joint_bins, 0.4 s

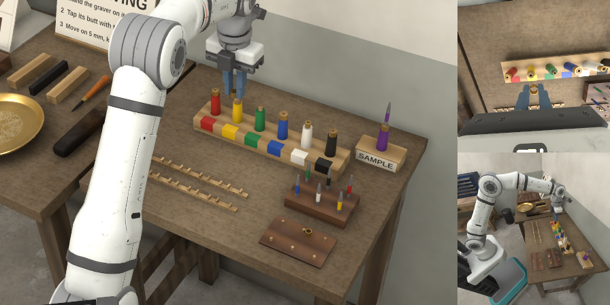R joints 28 34 78 0 68 9, 600 -283 135, -1 0 -100, -60 -80 0, 17. Torso joints 380. Base. Camera -566 -135 1039, 73 -8 -68, -12 -99 -1

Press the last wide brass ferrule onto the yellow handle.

128 138 116 129 130 127 19 128 128 128 128
